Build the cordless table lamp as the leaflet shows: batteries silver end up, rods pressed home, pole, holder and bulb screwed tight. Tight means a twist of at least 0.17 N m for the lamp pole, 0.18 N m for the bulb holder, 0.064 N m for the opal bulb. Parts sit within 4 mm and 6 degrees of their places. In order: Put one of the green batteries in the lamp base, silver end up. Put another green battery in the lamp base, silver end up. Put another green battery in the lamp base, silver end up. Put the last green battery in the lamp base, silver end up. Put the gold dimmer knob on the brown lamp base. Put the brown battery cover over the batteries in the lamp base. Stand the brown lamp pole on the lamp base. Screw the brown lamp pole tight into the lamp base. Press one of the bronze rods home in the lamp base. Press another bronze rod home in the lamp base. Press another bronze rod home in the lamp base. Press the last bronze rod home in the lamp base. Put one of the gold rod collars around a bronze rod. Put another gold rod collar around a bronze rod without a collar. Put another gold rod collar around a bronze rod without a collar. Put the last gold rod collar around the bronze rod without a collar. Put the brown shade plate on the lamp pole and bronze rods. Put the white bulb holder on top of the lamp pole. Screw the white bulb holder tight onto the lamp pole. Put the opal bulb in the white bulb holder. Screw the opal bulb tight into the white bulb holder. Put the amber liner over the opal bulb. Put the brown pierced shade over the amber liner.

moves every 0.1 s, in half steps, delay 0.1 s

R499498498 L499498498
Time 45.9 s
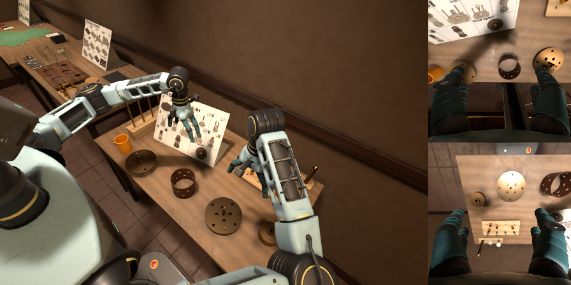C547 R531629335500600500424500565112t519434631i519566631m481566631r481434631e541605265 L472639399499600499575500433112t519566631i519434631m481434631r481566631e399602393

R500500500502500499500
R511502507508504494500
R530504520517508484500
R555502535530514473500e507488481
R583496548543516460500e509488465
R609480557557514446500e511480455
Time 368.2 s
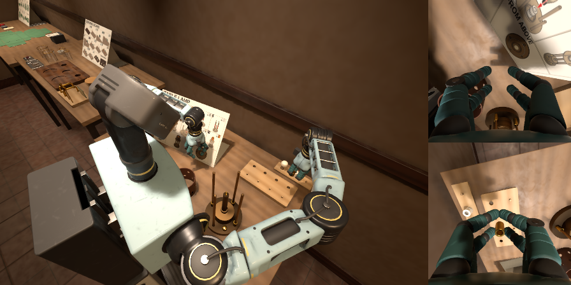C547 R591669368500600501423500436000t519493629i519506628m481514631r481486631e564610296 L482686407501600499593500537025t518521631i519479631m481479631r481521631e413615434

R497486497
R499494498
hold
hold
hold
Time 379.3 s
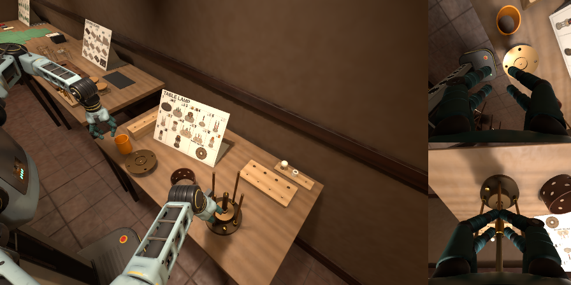C547 R501667325528591531426500567000t519493629i519506628m481514631r481486631e462589241 L383656408501600499593500538025t518521631i519479631m481479631r481521631e314585435

R496608499e514528535
R498606500e514534541
R499606498e512538542
R497604497e509542544
R497600495e508542543
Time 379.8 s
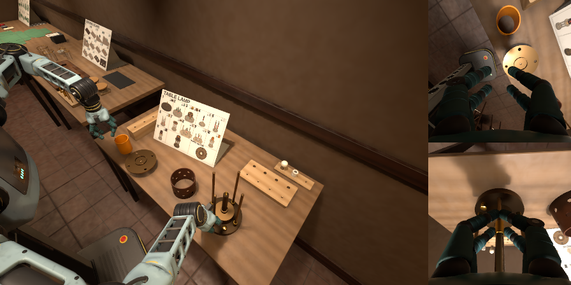C547 R501690326528591531426500567000t519493629i519506628m481514631r481486631e465596249 L383656408501600499593500538025t518521631i519479631m481479631r481521631e314585435

R497590495
R497570495
R497548497
R497528497
hold
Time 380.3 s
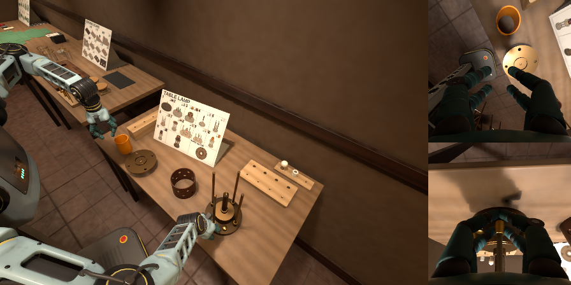C547 R501704325528591531426500567000t519493629i519506628m481514631r481486631e465602255 L383656408501600499593500538025t518521631i519479631m481479631r481521631e314585435

hold
hold
L507510504497492503500t500507500i500494500m500494500r500506500
Rt500498500i500501500m500492497r500508497 L518524511494482507500t500508500i500492500m500492500r500508500
R499500498500500500500t500491501i500509502m500501499r500500499 L532544519491466512500
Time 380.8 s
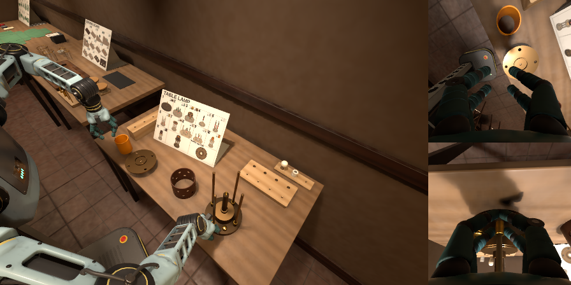C547 R501705325528591531426500567000t519493629i519506628m481514631r481486631e465603256 L384658409499600497591502541035t518526631i519475631m481474631r481525631e316586435

R497498495t500487502i500514503m500506500r500494500 L543560525488456515500t500503500
R486486484t500489502i500513503m500507501r500493501 L552570532487448517500m500499500
R474470473r500494500 L555574535485444519500
R462448461r500497500 L555578535483442518500
R454436461500496500500m500501500 L553580534481442516500
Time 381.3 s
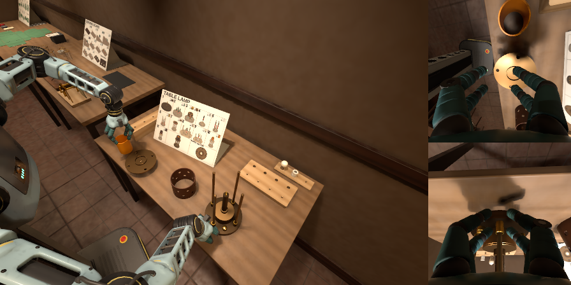C547 R498702323528591531426500567024t519480631i519520631m481520631r481479631e464602252 L394670414489598486572518567041t518529631i519471631m481471631r481529631e329589437

R437446494495478497500i500501500e492474467 L551580534481444512500
R421470533489458493500e506484508 L551578536479444509500
R409488565484444490500e519500548 L553578536480444507500
R405498581483438487500e523504564 L551576536480446507500
R401500586483436487500e523506578 L543562527484456506500
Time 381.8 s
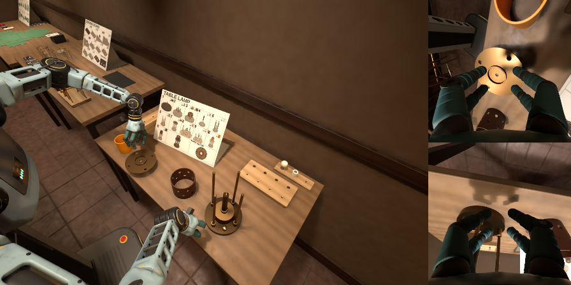C547 R481694328524592532410509543026t519479631i519521631m481521631r481479631e464598249 L407689421489592464532538587042t518529631i519471631m481471631r481529631e347601433

R400498586484434490500e522504592 L530544518489466503500
R399498581484434490500 L518526509494480500500
R399498579484434490500 L509512504498488500500
R399498579485436488500e505504609
R401496580485436488500e499498615 L500500500500498500500
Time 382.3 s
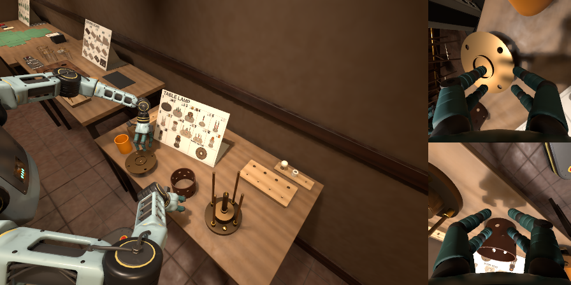C547 R462694345518594530402519499026t519479631i519521631m481521631r481479631e468599265 L412695423493590457518544588042t518529631i519471631m481471631r481529631e353607430

R401498580487436484500e491500615
R399498579492436483500e482506611
R399500579498436483500e475508605
R399500579501436482500e468508601
R400500577503436480500e463506598
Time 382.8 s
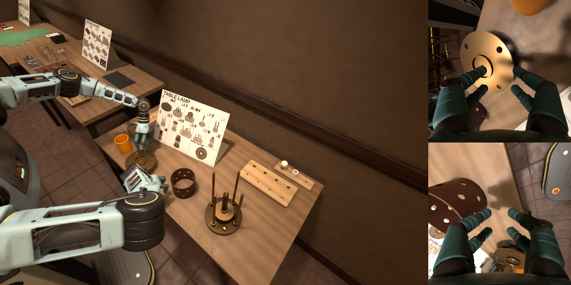C547 R441695363514594531416528453026t519479631i519521631m481521631r481479631e466599289 L412695423493590457517544588042t518529631i519471631m481471631r481529631e353607430

R400498577503434480500e455504596
R400498576503434480500e450504590
R402498578503436480500e442502588
R402500576505438481500e437502585
R407498571504440483500e435500578
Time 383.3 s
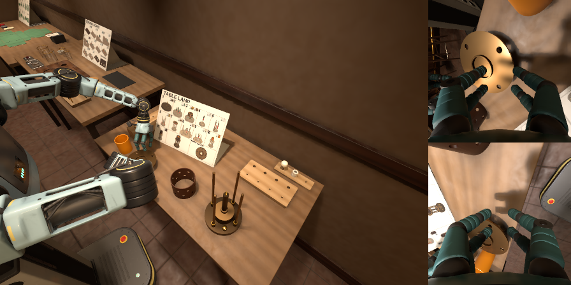C547 R418695382511592539457540419026t519479631i519521631m481521631r481479631e454601314 L412695423493590457517544588042t518529631i519471631m481471631r481529631e353607430

R423498559504450485500e443496562
R441496545503462488500e456498542
R464496528502476492500
R481498516
R495498505502494499500
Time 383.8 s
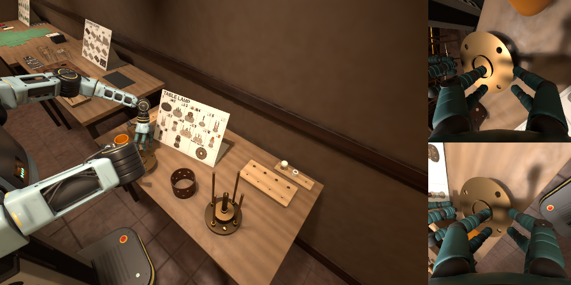C547 R406695391508590542484543411026t519479631i519521631m481521631r481479631e445600323 L412695423493590457517544588042t518529631i519471631m481471631r481529631e353607430

R498500500502498500500
hold
hold
R499498498
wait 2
R501498496
hold
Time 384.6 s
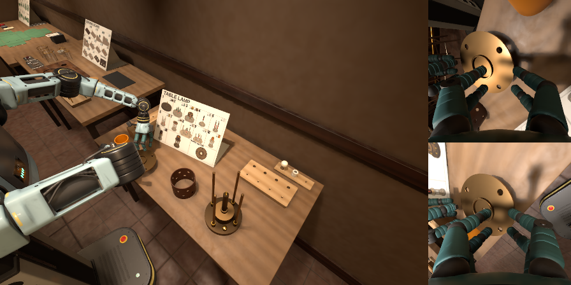C547 R406695392508590543485544411026t519479631i519521631m481521631r481479631e445600324 L412695423493590457517544588042t518529631i519471631m481471631r481529631e353607430

hold
hold
Rt500494500i500505500m500506500r500495500
Rt500492500i500508500m500508500r500492500
Rt500493500
Rr500496500
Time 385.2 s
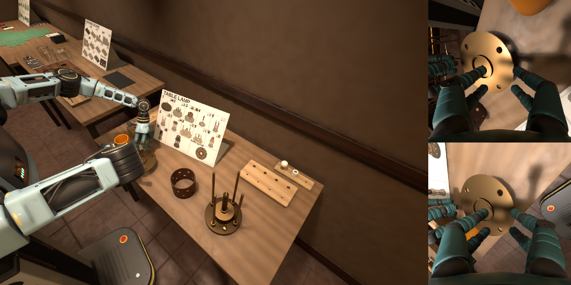C547 R406695392508590543485544411039t519472631i519527632m481527631r481472631e445600324 L412695423493590457517544588042t518529631i519471631m481471631r481529631e353607430

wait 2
R499500498 L499500498
R499510496 L499510496
R497522495e498528493 L499522496
R497534495e494542490 L500532494
R500538498e492544490 L499536496
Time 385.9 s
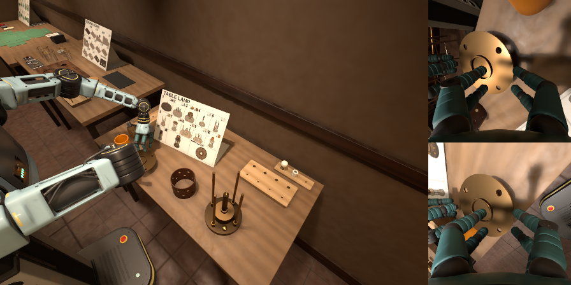C547 R406696392508590543485543411042t519471631i519529632m481529631r481471631e445602323 L412697423493590456517544588042t518529631i519471631m481471631r481529631e354608429

R500536498 L499534496
R500530498 L499530498
L499518498
hold
R499500496
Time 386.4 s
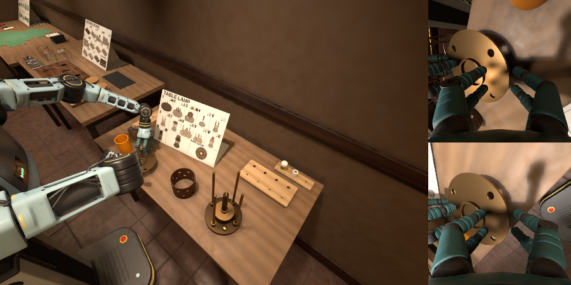C547 R406704392508590543485543411042t519471631i519529632m481529631r481471631e443609322 L412704423493590456517544588042t518529631i519471631m481471631r481529631e357612426

hold
hold
hold
R500500502t500510500i500494500m500495500r500510500 L500498494t500490500i500510500m500510500r500490500
R500500506 L498498491t500497499i500505499m500505499r500495499
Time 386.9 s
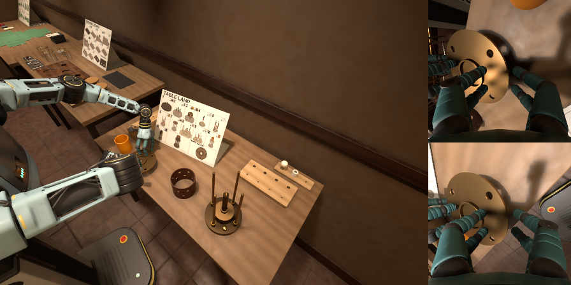C547 R406704392508590543485544411039t519473631i519528632m481528631r481473631e443609322 L412704423493590457517544588037t518527631i519473631m481473631r481527631e356612426

Rt500505500i500494500m500495500r500505500 Lt500497500i500503500m500504500r500497500
R500500502t500503500i500494500m500494500r500504500 Lt500496500i500505500m500505500r500496500
Ri500495500m500494500 Lt500496500i500504500
Rt500502499i500496499m500497499r500503499 Lt500501500i500504500r500499500
Rt500506498i500491497m500492497r500507498 Lt500498499i500503499m500503499r500496499
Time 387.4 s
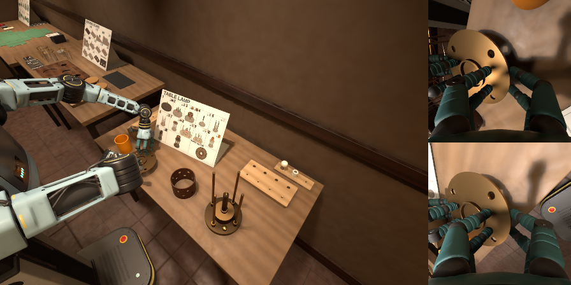C547 R406704393508590543485544411027t519480631i519523632m481523632r481480631e442609322 L412704422493590457517544588026t518522631i519480631m481480631r481522631e356612426

Rt500509497i500486495m500488496r500512496 Lt500494498i500507497m500507497r500491497
Ri500486495m500487496r500512496 Lt500491497i500510496m500511496r500487496
Lt500492498i500508497m500509497
Lt500491498m500508498r500487496
Li500505499
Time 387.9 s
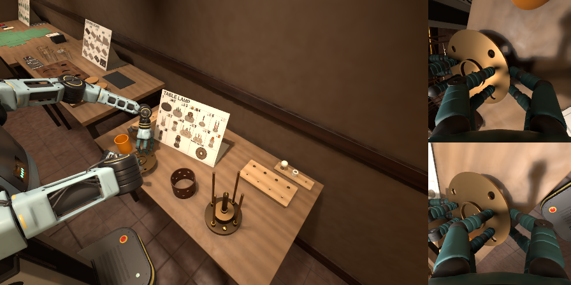C547 R406704393508590544485544412022t519483630i519522631m481522631r481484629e442610322 L412704422493590456517544588020t518521630i519485628m481484629r481521631e356612426

L499500496502502499500i500504500r500487496
hold
hold
hold
R500486498 L500484494
R500468498 L500466494
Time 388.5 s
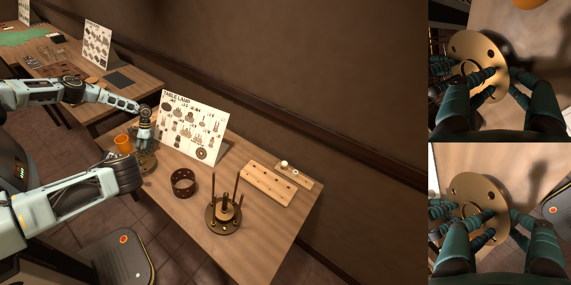C547 R406704393508589544485545412022t519484630i519522631m481522631r481485629e442610322 L412704422493590456518544588019t519521631i519486629m481485629r481521631e356612426

R500440500 L500438494
R498420500e519444505 L500418492
R500402500 L502402492m500505499r500486495
R502396500 L501396494
R500392500 L501392494
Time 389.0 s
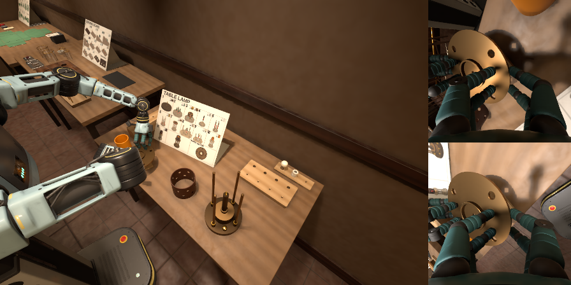C547 R406690393508589544485545412022t519485629i519522631m481522631r481486629e448599322 L412690422494590457518544588019t519521631i519486629m481485629r481521631e350603432

R500390500 L501390494e477446517
R500388502 L501390494e480446513
R500386502 L500388494
R500386502 L499388496
R500386500e507432487 L499388496
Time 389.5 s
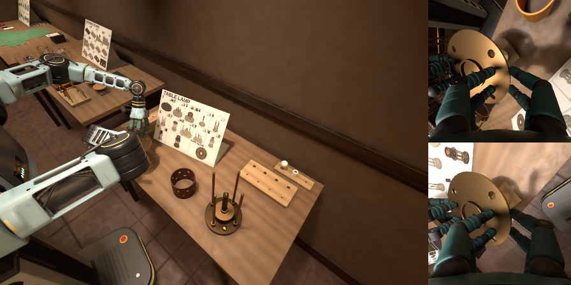C547 R406666393508590544485545412021t519485629i519522631m481522631r481487629e452585319 L412667422494590457518544588019t519521631i519486629m481485629r481521631e345592435

R502388500 L499388496
R502390499 L498390493
R502394499t500503499i500487496m500488496r500504499 L498394493
R500400500 L496402493t500491497i500503500m500504500
R500416500i500488496 L496418493
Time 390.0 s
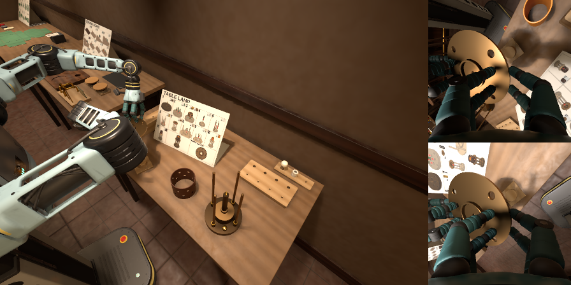C547 R406643393508590544485544412021t519485629i519522631m481522631r481487628e453572315 L412644422494590456518544588019t519521631i519486629m481485629r481521631e341584436

R500436500i500487496 L496438491
R500458500r500504499 L498460491
R502476500 L500478492
R502488500 L500488494
hold
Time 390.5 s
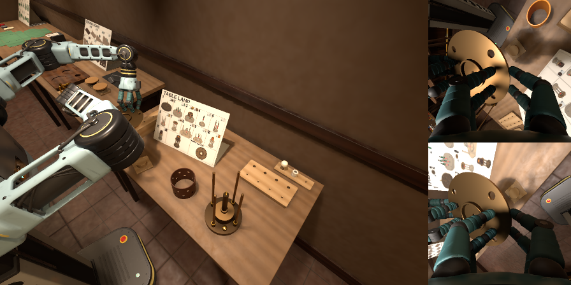C547 R406633393508590543485544412021t519486629i519523632m481523631r481487628e453569314 L412633422494590456518544588019t519521631i519486629m481485630r481521631e341581436

Ri500486495m500487496r500505499
Rt500503499
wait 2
B502498500
B510492500
B521484499
